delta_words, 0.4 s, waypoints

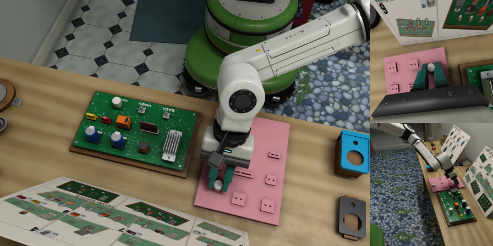R 68 682 218, -11 89 -44, -97 0 24, 19. Camera 1499, -1 89 46, 100 1 0

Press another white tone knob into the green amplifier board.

R left 24 up 42 away 25 close 19
